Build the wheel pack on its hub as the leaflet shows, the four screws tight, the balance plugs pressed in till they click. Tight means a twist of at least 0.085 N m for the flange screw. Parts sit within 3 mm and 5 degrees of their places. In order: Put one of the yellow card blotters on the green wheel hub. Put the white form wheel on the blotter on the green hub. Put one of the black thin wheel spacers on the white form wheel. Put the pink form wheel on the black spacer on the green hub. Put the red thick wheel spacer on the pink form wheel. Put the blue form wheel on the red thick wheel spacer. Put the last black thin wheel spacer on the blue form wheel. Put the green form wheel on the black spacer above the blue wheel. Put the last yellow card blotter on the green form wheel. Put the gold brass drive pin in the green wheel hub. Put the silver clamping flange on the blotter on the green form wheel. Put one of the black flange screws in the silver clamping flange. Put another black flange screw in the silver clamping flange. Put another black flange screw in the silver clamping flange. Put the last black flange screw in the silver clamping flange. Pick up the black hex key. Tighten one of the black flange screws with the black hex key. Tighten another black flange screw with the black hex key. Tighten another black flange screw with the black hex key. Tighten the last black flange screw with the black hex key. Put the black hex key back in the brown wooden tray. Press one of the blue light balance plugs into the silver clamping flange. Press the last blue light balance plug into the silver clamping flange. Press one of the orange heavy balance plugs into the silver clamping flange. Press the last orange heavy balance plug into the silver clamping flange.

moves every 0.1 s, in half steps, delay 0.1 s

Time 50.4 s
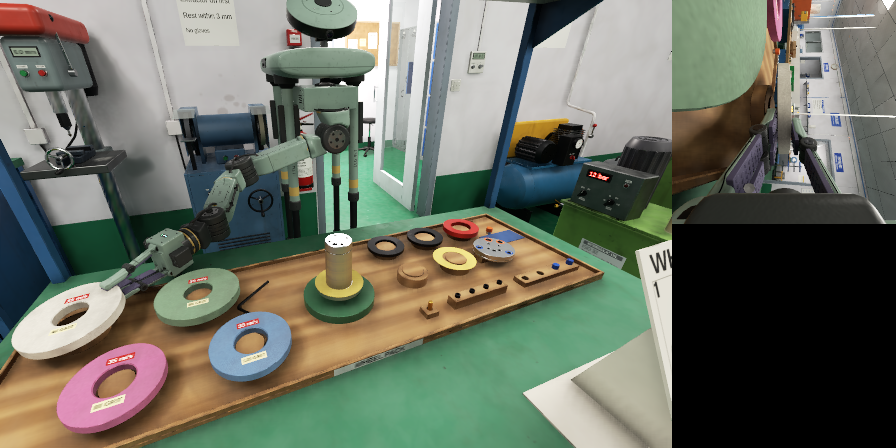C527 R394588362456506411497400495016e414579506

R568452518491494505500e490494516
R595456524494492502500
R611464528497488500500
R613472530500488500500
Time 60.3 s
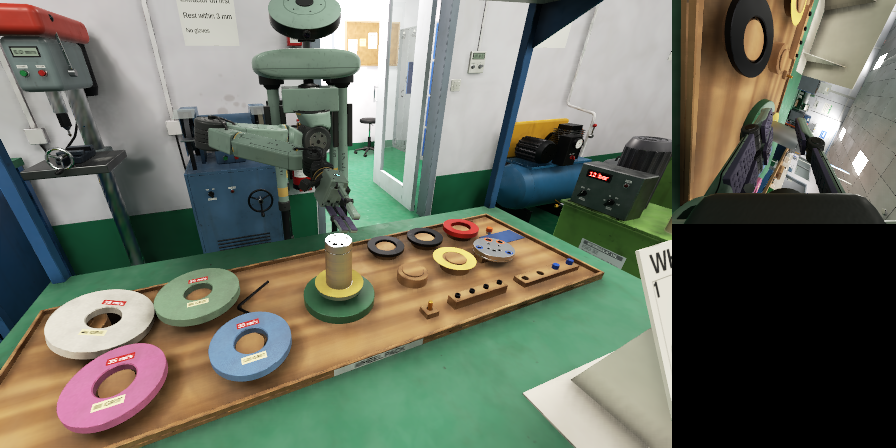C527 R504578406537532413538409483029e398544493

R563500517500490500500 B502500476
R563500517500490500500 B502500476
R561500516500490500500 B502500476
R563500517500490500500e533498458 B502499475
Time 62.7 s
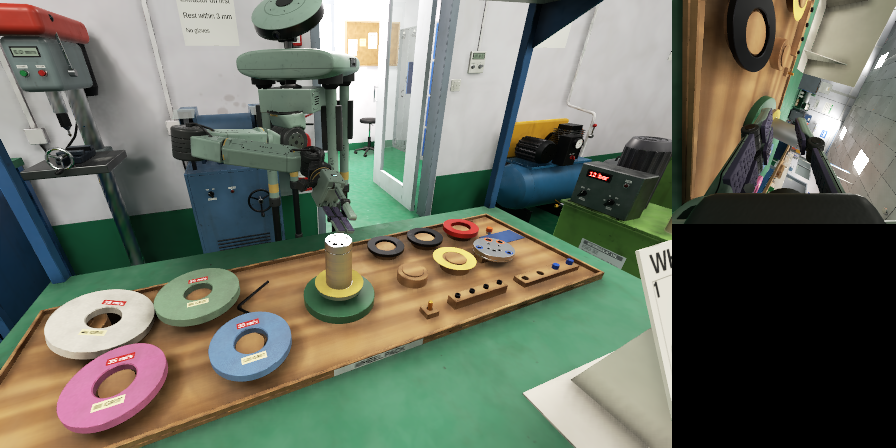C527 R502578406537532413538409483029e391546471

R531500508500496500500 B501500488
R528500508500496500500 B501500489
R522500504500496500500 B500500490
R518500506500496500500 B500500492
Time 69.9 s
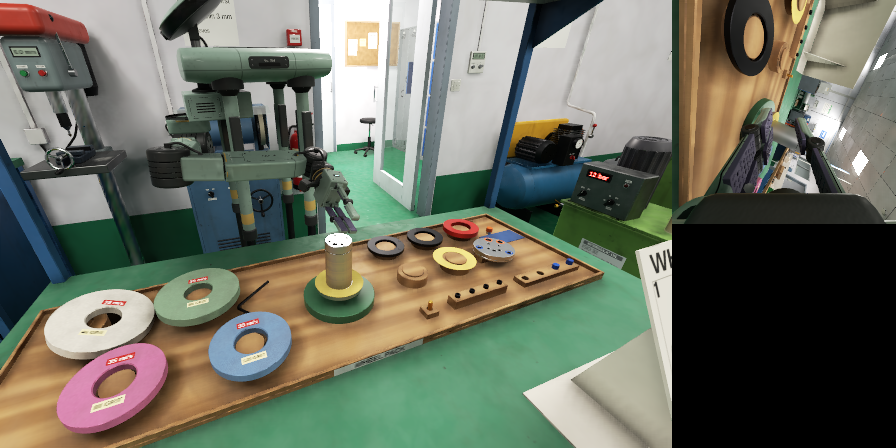C527 R504578406537532413538409483029e396552429

R514500507500498500500 B503500496
R510500505 B502500497
R507500505500498500500
hold
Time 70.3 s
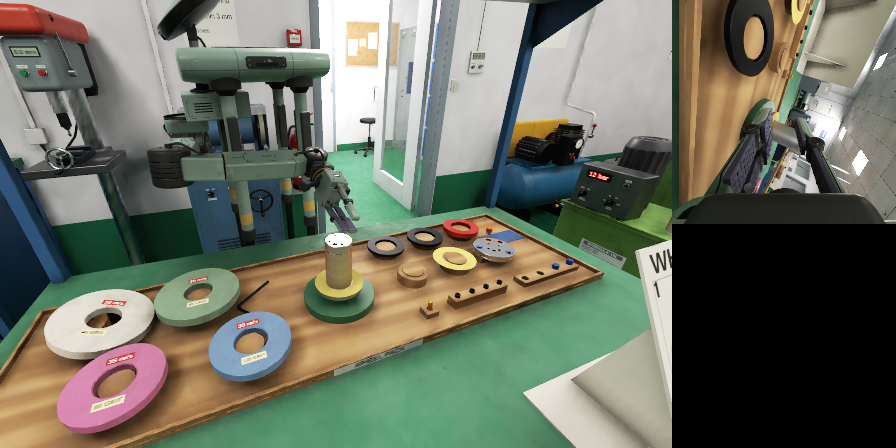C527 R504578406537532413538409483029e396552430

hold
hold
hold
R485500497
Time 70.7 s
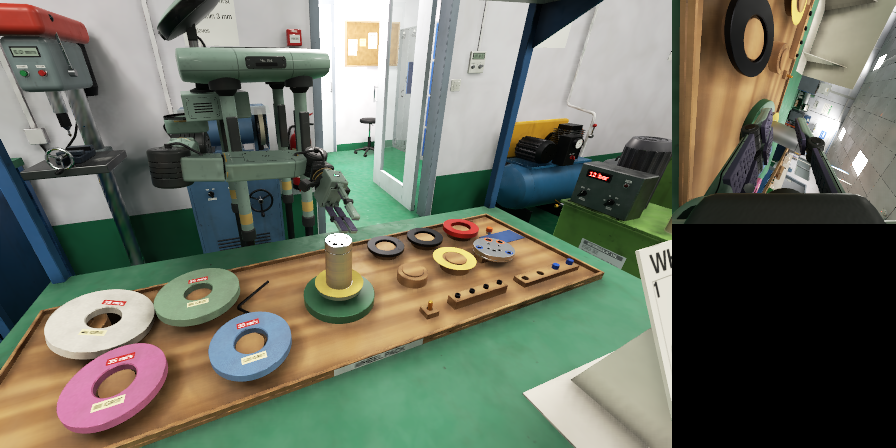C527 R504578406538532413538409483029e396552430

R465502490
R436502481
R411502474e409492483
R390502468e385492486
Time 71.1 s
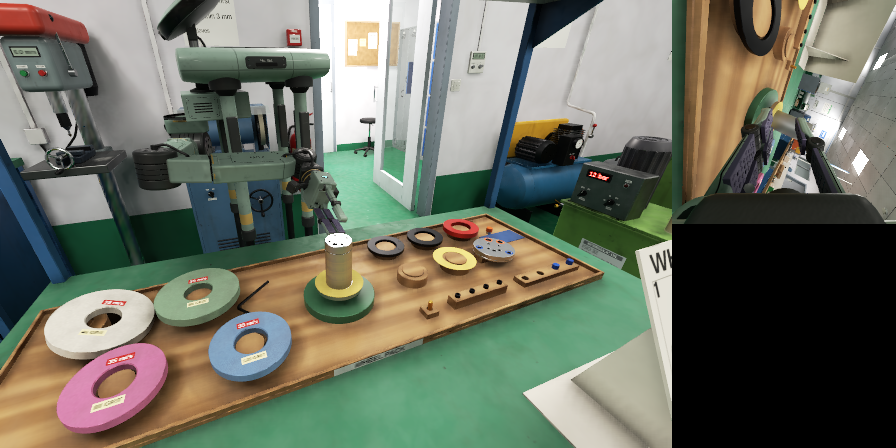C527 R494578404538532413538409483029e389552428

R381504466e376494494
R375506465e368496503
R379506467e369498513
R376504464e363496525
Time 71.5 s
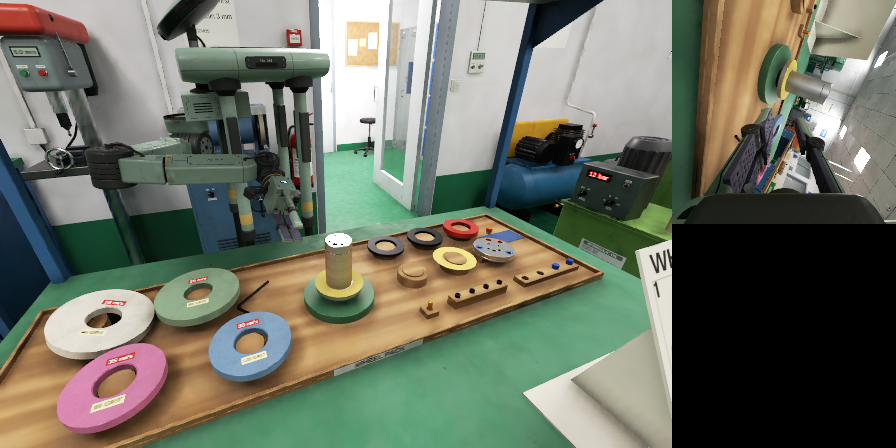C527 R469579397538532413538409484029e363551427

R376500464e364492538
R376500464e363496549
R375498462e368496561
R379500464e377494572
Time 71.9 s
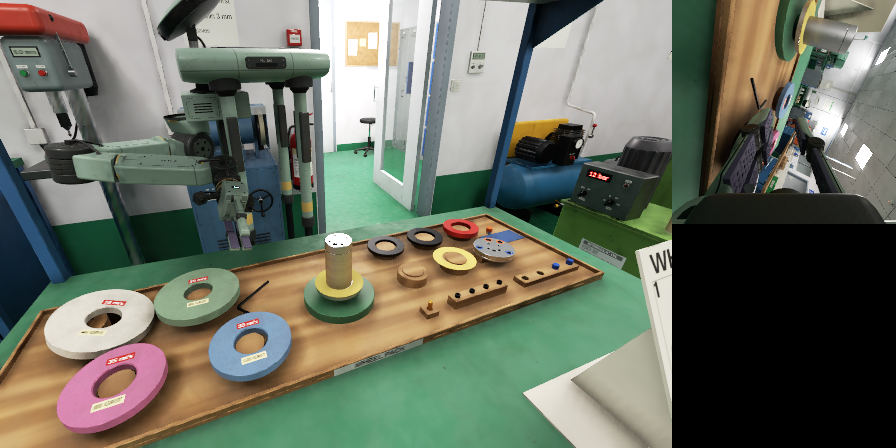C527 R442579390538532413538409483029e333550435

R377500461e382494583
R378500460e394496589
R379502461e405498592
R393506468e423502585
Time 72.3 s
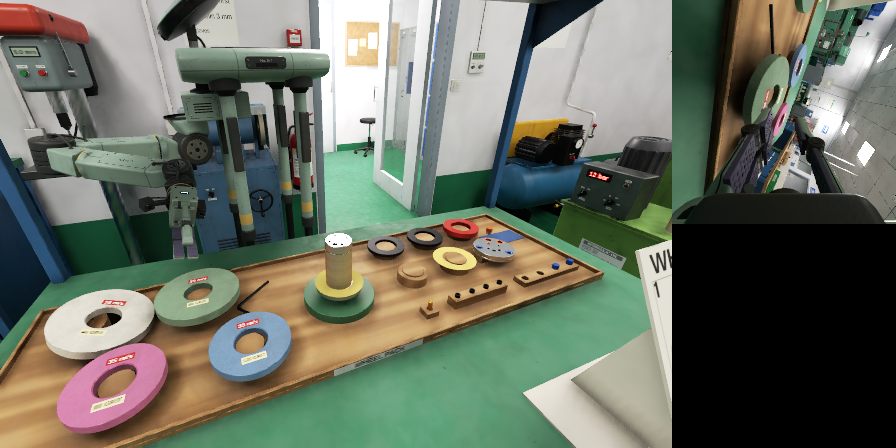C527 R416579381538532413538409483029e308549452

R401512471e442502577
R417516477e457502563
R429518479
R436520481
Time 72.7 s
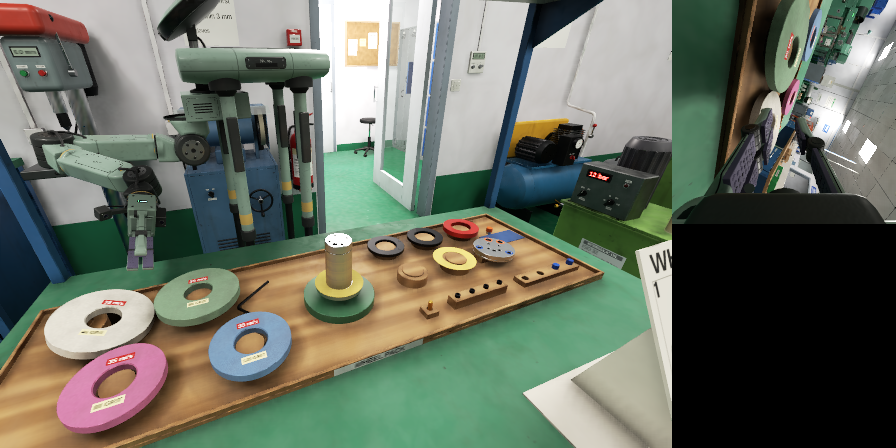C527 R397582376538532413538409483029e295549469

R441522487
R457516490
R472508492
R486504496
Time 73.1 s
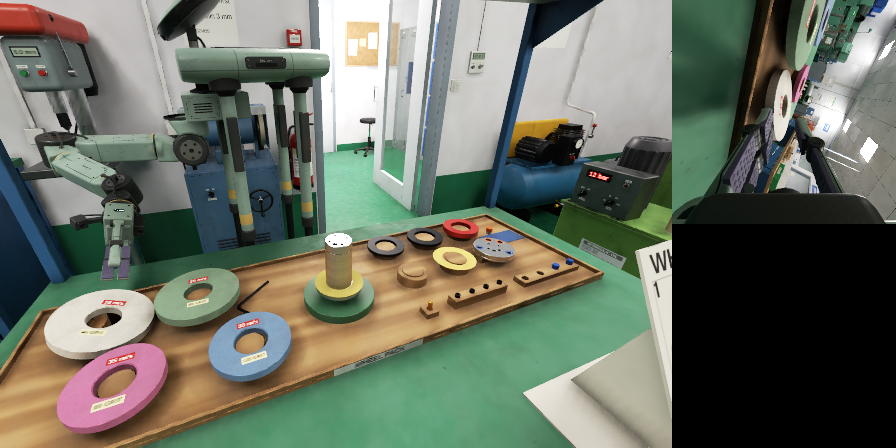C527 R386586373538532413538409483029e290551477

hold
hold
hold
R502504496503500500505
R501510489506500500500
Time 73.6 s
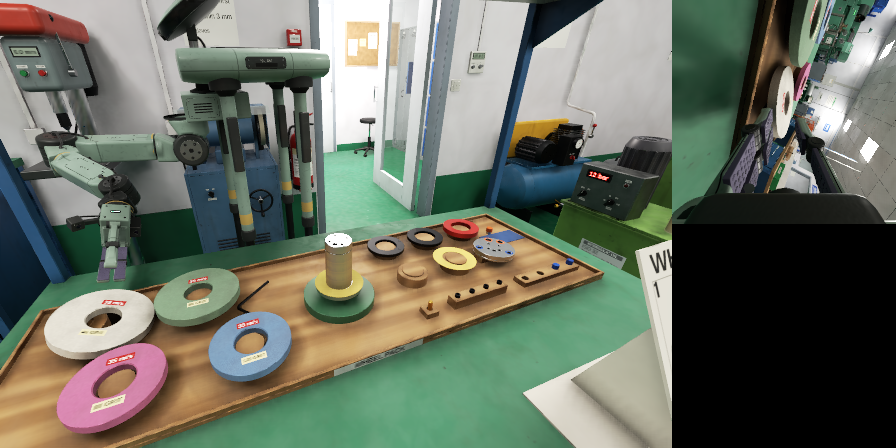C527 R385586373538532413538409483029e289551478

R500514482508500503500
R500516476510500505500
R503518476508500503497
R505518475507500502500
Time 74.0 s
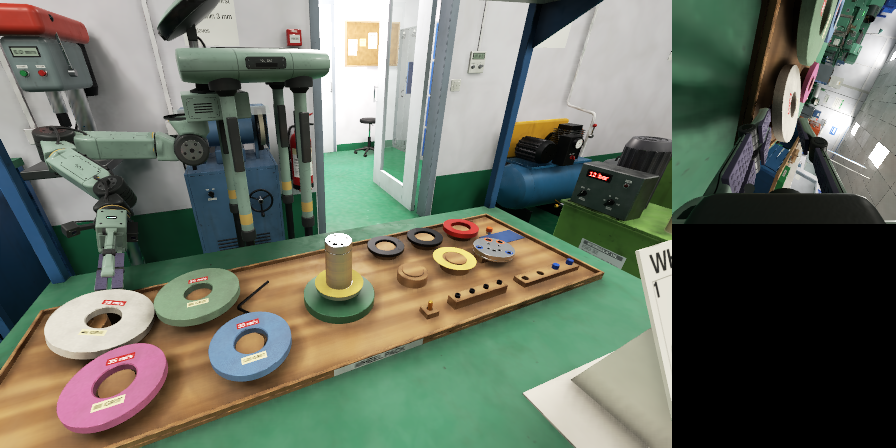C527 R385589369537538415540411478034e291547475

R506516476
R509512479
R508510482
R507508483
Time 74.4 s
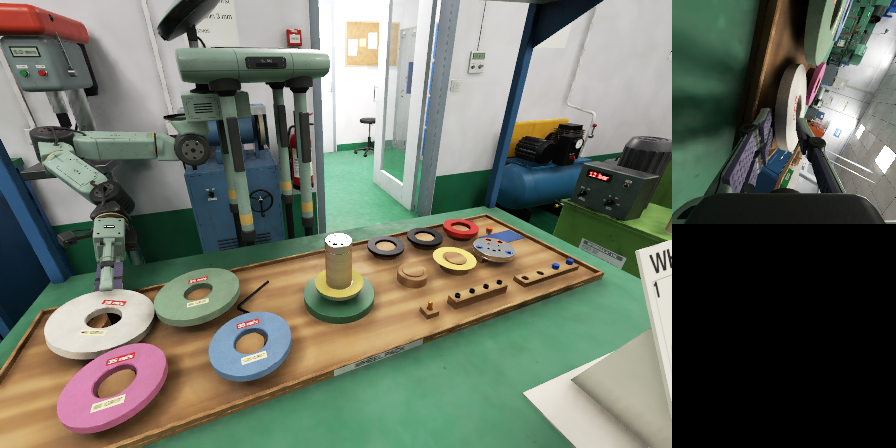C527 R386592364537540416541412476031e294547470

R505508488
R503506492501500502469
R502502496
R502502499500500500500
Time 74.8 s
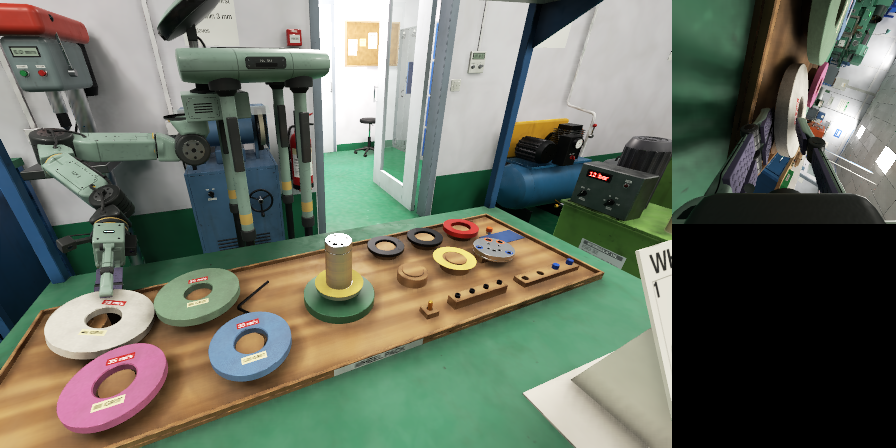C527 R387594361537541416541412476029e296548467

hold
hold
R500502500
hold
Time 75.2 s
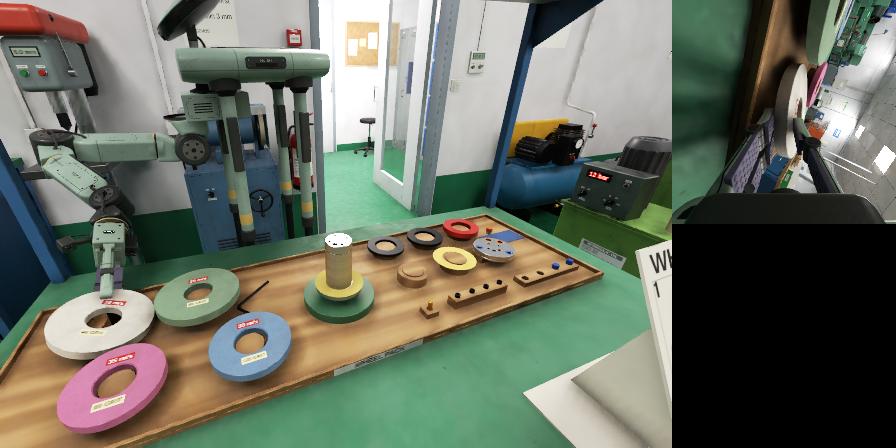C527 R388593361537539416541412476023e296548467

hold
hold
hold
R497504500501500502500
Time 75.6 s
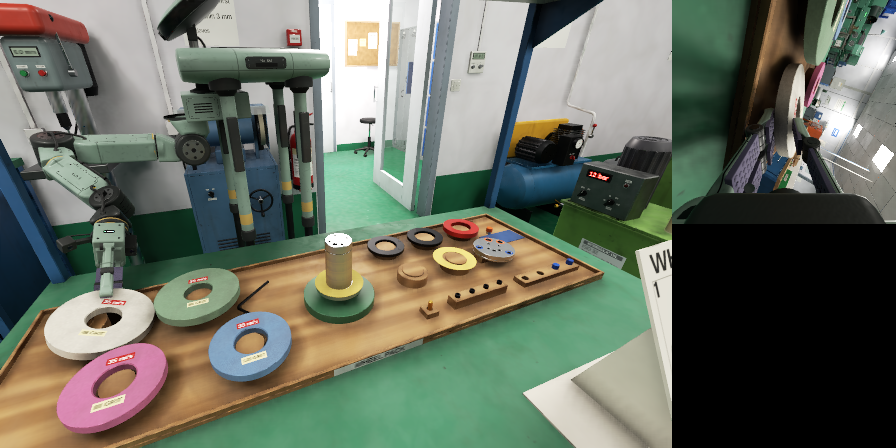C527 R388593361538538416540411478022e295550468

R497504500500500500500
R497502500495498497500
R497498503490498495500
R495496504486496493500
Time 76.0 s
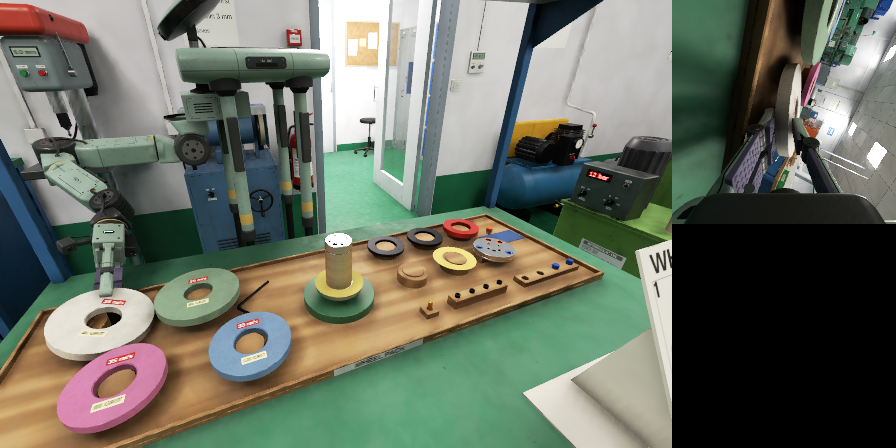C527 R388593361539535415538410481020e294554469

R493494504485496492500
R491490502484496490500
R491488502484496490500
R493482501485496489500
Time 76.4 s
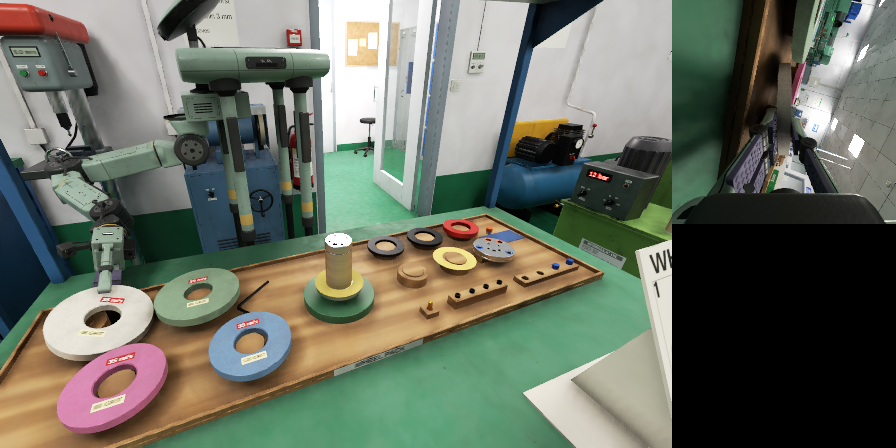C527 R387591362545520413530405494016e292570474

R497476503485496486500
R498474501488496484500
R498474501494498481500
R498472501497500479500
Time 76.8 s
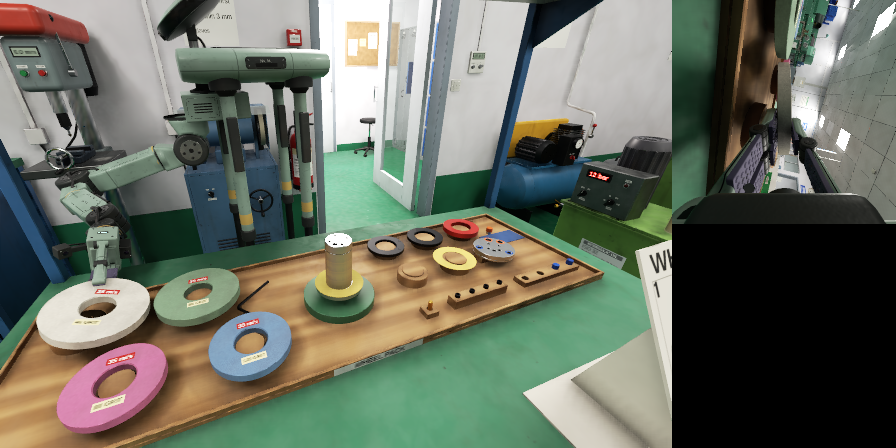C527 R386587362549508413521402502016e292582479

R498474501499500477500
R500476500502500477500
R499478498501500480500
R500482500500500484500
